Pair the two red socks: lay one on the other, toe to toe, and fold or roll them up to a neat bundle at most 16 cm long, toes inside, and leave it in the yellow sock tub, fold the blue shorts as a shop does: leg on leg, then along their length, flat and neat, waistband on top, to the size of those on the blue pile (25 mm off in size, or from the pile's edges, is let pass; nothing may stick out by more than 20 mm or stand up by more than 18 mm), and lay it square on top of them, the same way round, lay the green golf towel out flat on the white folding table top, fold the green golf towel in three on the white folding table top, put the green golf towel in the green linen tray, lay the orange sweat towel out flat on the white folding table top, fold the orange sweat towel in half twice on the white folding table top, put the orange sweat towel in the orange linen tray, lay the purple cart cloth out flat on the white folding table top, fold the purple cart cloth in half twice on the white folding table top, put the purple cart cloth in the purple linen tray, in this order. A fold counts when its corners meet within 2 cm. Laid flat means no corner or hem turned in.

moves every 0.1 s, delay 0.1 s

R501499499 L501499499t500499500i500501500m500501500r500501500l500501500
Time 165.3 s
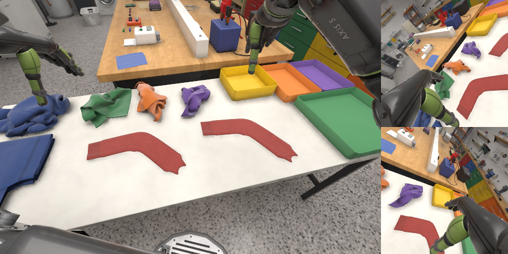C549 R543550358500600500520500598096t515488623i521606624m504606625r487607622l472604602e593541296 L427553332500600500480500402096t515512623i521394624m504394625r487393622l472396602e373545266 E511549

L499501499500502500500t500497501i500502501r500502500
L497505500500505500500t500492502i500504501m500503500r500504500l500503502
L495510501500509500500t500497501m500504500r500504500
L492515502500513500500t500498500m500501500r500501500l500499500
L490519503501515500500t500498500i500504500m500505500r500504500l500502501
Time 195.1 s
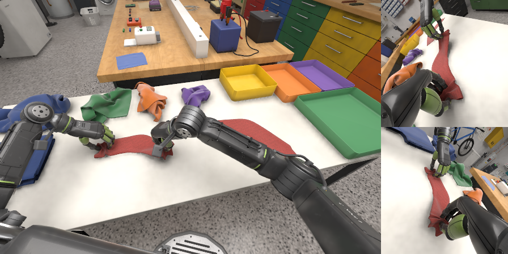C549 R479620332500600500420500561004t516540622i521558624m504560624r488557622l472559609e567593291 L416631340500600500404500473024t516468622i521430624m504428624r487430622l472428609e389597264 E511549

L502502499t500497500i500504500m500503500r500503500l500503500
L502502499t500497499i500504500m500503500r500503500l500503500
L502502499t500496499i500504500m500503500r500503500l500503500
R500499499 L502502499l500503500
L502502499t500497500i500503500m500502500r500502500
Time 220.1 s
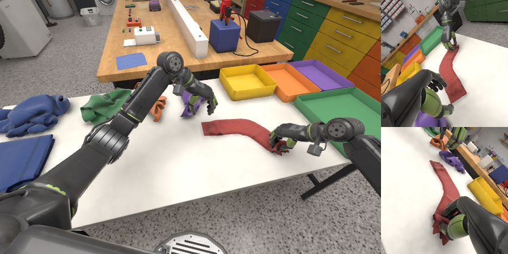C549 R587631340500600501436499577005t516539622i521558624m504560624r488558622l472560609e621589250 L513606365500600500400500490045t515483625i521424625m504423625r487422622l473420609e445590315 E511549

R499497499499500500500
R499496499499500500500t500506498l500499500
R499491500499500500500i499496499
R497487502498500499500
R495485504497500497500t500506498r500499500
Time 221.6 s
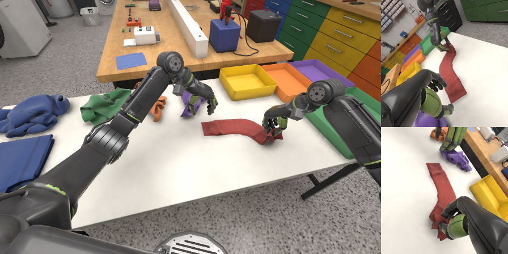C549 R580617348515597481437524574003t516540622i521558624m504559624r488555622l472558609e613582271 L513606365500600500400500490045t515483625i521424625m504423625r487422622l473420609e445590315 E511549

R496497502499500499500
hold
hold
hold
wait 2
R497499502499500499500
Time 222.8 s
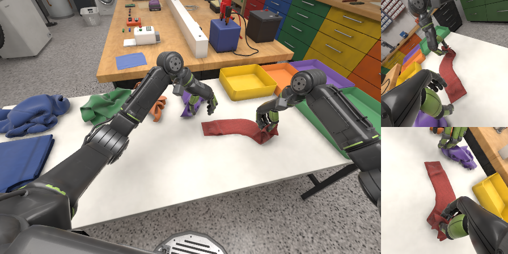C549 R576617353523593473440536571003t516540622i521558624m504559624r488555622l472557609e606579280 L513607365500600500400500490045t515483625i521424625m504423625r487422622l473420609e445590315 E511549

R489504510495500495500
R490507509495500495500
R491509508495500495500
R491511508495500495500
R493511507496500496500r500499500
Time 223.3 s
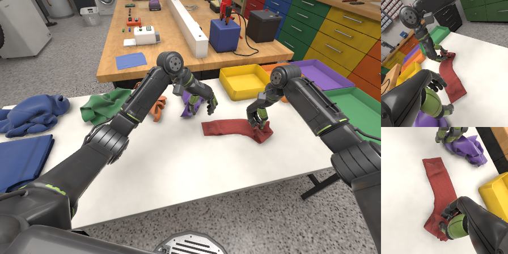C549 R571621358531587463443549566003t516540622i521558624m504558624r488555622l472557609e594575290 L513606364500600500400500490045t515483625i521424625m504423625r487422622l473420609e445590314 E511549

R494510505497500497500
R496507503
R498504501500500499500
R499502499500500499500
R500500499
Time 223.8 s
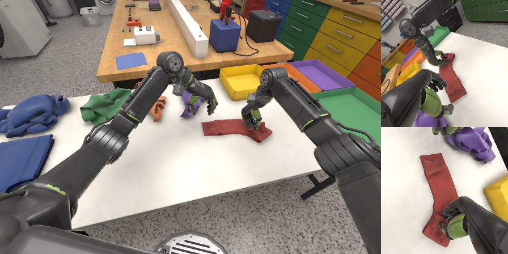C549 R569626361535584459446554564003t516540622i521558624m504558624r488555622l472557609e586574294 L513606364500600500400500490045t515483625i521424625m504423625r487422622l473420609e445590314 E511549

hold
hold
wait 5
R501498498t500506498i499495499r500501500l500501500
Rt500499500i499501500m500502500r500506500l500506500
R499497499499500500500t499488502i500509501m500509501r500511500l499511500
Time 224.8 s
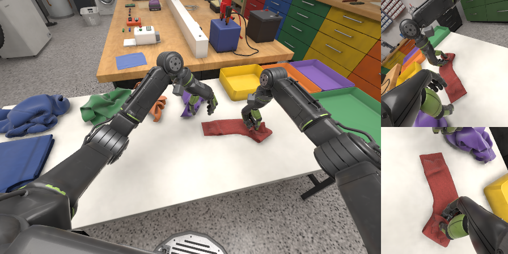C549 R570626361535584459446554564003t516540622i521558625m504558624r488555622l472557609e586574294 L513606364500600500400500490045t515483625i521424625m504423625r487422622l473420609e445590314 E511549

R497494500i500508501m500507501r500511500l500509500
R495489502501500501500t499482502i500514501m500512501r500514500l499513500
R494485504503500503500t500492501i500505500m500504500r500506500l501506500
R495482505505500504500t500491500i500507500m500508500r500508500l501509500
R497481504507500505500
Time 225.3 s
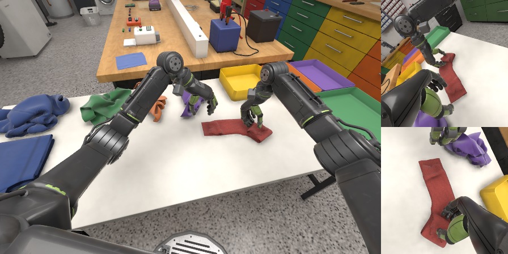C549 R567621363533586461444551565032t515523625i521571626m504570625r488571622l472572610e585572295 L513606364500600500400500490045t515483625i521424625m504423625r487422622l473420609e445590314 E511549

R501483498509500507500m500504500
R506486492510500509500
R511488487511500510500
R513489484512500511500
R513492483512500511500
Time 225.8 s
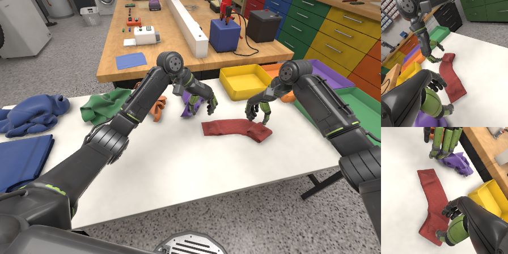C549 R569614361519596478438529573040t515519624i521574626m504574625r488575622l473577610e597576288 L513606364500600500400500490045t515483625i521424625m504423625r487422622l473420609e445590314 E511549

R513496483511500510500e529513468
R513500483511500510500
R512503484510500509500
R511505486509500508500
R509507487508500507500
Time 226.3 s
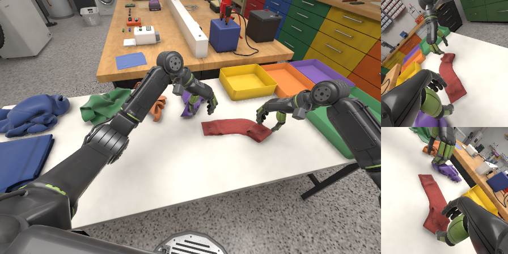C549 R576613353501600499435502576040t515519624i521574626m504574625r488575622l473577610e613584269 L513606365500600500400500490045t515483625i521424625m504423625r487422622l473420609e445590315 E511549

R506506490505500505500
R504504493503500503500
R502502497
hold
R499499499500500500500
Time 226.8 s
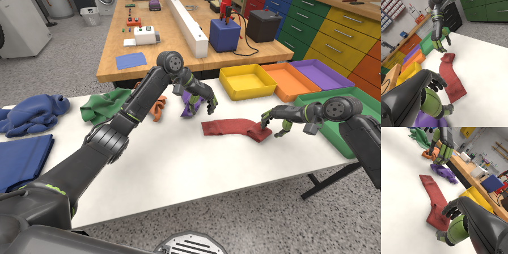C549 R579616350494600506435491576040t515519624i521574626m504574625r488575622l473577610e617588260 L513606365500600500400500490045t515483625i521424625m504423625r487422622l473420609e445590315 E511549

hold
L498498499
R499499500502501502500 L496498498
R499499500505501504500 L492497497
R500501501507501505500 L488497495
R501503501508502506500 L485496494
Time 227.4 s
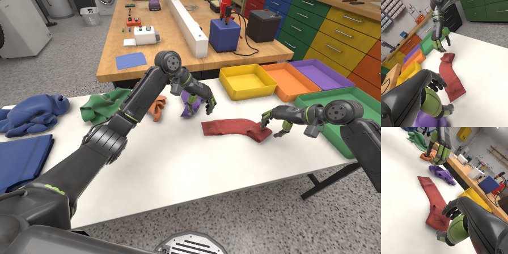C549 R578616350490599511437485576040t515519624i521574626m504574625r488575622l473577610e617589258 L511606364500600500400500490045t515483625i521424625m504423625r487422622l473420609e443590314 E511549

R500504501509502507500 L483495494
R499506501509502507500 L482495494
R499508502509501507500 L482496494
R500509502509501507500 L482497495
R500510501508501506500 L482497495
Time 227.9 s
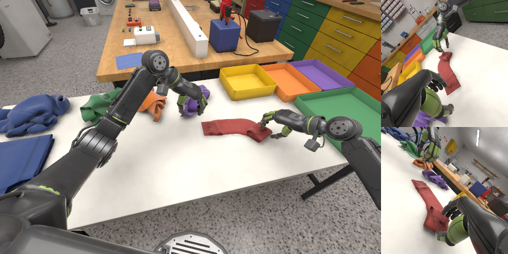C549 R578620352478594528442465573040t515519624i521574626m504574625r488575622l473577610e617595250 L502604361500600500400500490045t515483625i521424625m504423625r487422622l473420609e436592313 E511549

R500511501508501505500 L482498495
R499510501506500505500 L484498495
R498510500505500504500 L486499496
R499508500 L489499497
R499506499502500501500 L493499498
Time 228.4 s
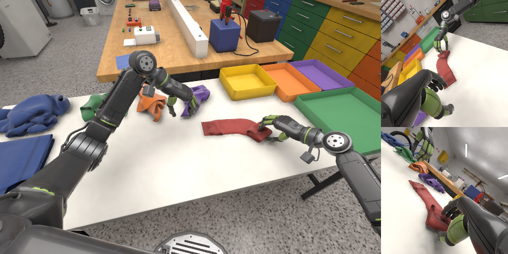C549 R578626353470587539447451569040t515519624i521574626m504574625r488575622l473577610e613601246 L494603359500600500400500490045t515483625i521424625m504423625r487422622l473420609e430593310 E511549

hold
L499499499
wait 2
R499499500t500504500i500497500m500499500r500493500l500493500
R498500501t501508499i500495499m500498500
R498501502t500503500i500498500m500499500
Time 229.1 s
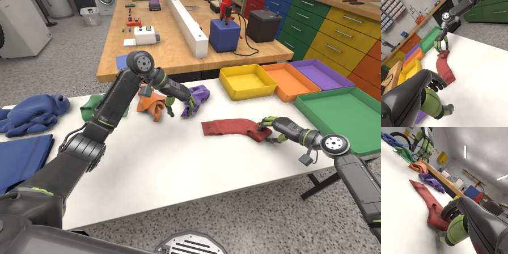C549 R578627354469587540447450568039t515520624i521573626m504574625r488574622l473576610e612603245 L493603359500600500400500490045t515483625i521424625m504423625r487422622l473420609e429593310 E511549

R498500502t500506499i500496499m500498500r500497500l500497500
R498499501t500502500i500497500m500495500r500499500l500499500
R498500501i500495500r500497500l500498500
R498500502t500502501m500495500
R498500502i500496500m500495500r500496500l500496500
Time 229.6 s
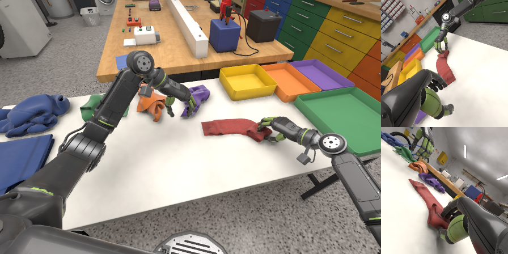C549 R577628355469587540447450568026t515527624i521567625m504569625r488566622l473569610e611603247 L493603359500600500400500490045t515483625i521424625m504423625r487422622l473420609e429593310 E511549

R498500501t500503500i500496500m500495500
R498500501t500505500i500495500m500495500r500496500l500495500
R498500501m500495500
R498500501t500504500
R499500501t500504499i500497499r500494500l500495500
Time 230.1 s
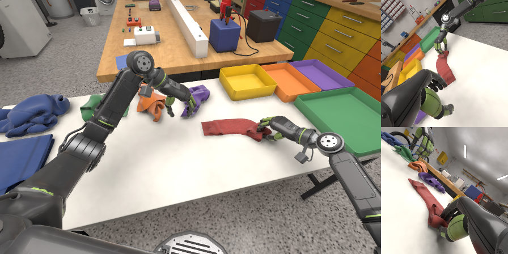C549 R577628356469587540447450568017t515531624i521561625m504563625r488562622l473563610e611603248 L493603359500600500400500490045t515483625i521424625m504423625r487422622l473420609e429593310 E511549

Rt500510497i500494498m500497499r500494500l500494500
Rt501512496i500493498m500496498
Rt501510497
hold
Rt501508497i499494498
Rt501509497m500497499r500499500
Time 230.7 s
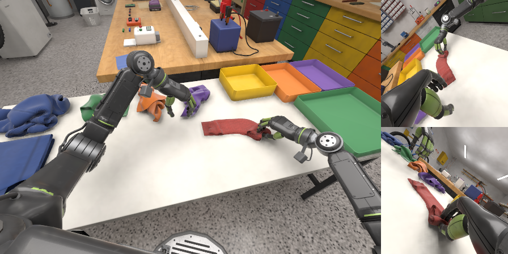C549 R576629357469587540447450568006t516538623i521558625m504559625r488555622l472557610e610603248 L493603359500600500400500490045t515483625i521424625m504423625r487422622l473420609e429593310 E511549

Rl500499500
hold
hold
Rt501509497
hold
Rr500499500
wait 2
R498496500498500499500
R498492501497499497500
R497487502495498496500m500497499
R495485502493497495500i500493498
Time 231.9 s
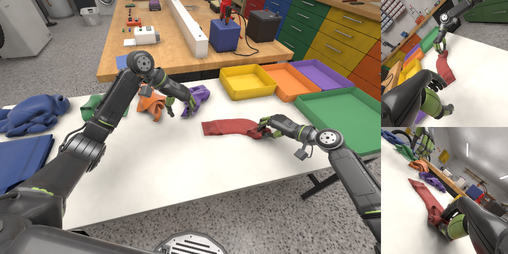C549 R576627357471589536445454569005t516538623i520558625m504559625r488554622l472556610e611602249 L493603359500600500400500490045t515483625i521424625m504423625r487422622l473420609e429593310 E511549

R494484504492496492500 L499499499
R494485505492494490500
R493485506493492490500
R492486507493490489500m501497499
R492488507493490489500
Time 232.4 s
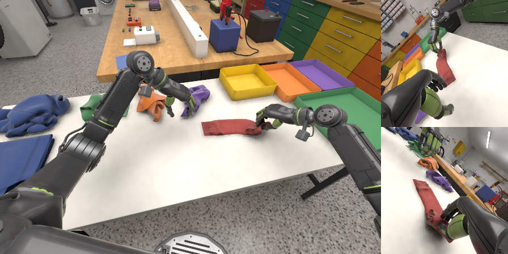C549 R573619360485597519429476567005t516538623i521557625m504559624r488554622l472556610e612592264 L493603359500600500400500490045t515483625i521424625m504423625r487422622l473420609e429593310 E511549

R491490506494490489500
R490491506496490489500m500497499
R489491507497490489500l500499500
R489491507497489489500r500499499
R489492506497489489500t500510497
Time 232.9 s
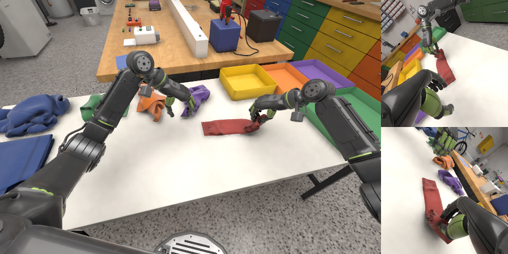C549 R569615363501600510416496554005t516538623i521557625m504558624r488554622l472556610e607585275 L493603359500600500400500490045t515483625i521424625m504423625r487422622l473420609e429593310 E511549

R487494506498489490500
R487495505498488490500
R487497504498488490500i500493498
R487499503499488490500m500497499
R486500502500488490500
